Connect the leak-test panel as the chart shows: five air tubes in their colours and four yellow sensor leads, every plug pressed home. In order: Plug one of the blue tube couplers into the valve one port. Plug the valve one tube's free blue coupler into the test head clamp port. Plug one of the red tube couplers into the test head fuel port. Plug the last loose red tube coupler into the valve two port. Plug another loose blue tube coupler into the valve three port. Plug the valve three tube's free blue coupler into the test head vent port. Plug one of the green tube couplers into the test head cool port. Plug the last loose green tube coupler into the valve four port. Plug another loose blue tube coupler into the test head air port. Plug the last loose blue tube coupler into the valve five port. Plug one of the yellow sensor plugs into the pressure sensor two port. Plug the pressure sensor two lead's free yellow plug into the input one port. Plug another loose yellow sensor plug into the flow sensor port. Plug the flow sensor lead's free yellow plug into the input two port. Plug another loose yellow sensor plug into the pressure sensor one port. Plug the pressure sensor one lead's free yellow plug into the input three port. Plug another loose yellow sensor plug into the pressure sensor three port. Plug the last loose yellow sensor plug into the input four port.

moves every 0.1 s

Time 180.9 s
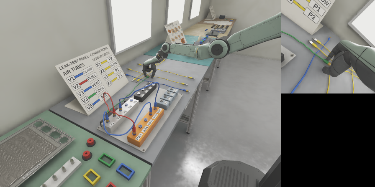C533 R515635520498600501412497548017t520531649i521581650m508552589r487548579e603561447

Rt500502500i500497500
Rt500505500i500494500
Rt500505500
Rt500505500i501494500
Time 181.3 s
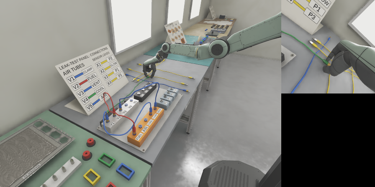C533 R515635520498600501412498548010t520535649i521576650m508552589r487548579e603561447

Rt500504500i501494500
Rt500504500i501494500
Rt500505500i501494500
Rt500505500i501494500
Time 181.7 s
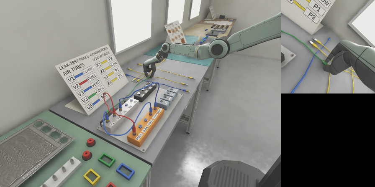C533 R515635520498600501412498548004t520538649i522569651m508552589r487548579e603561447

Rt500505500i500495500
Rt500503499i500496499
Rt501506498i501493497m500500497r500501497
Ri501494497m500499496r500500496
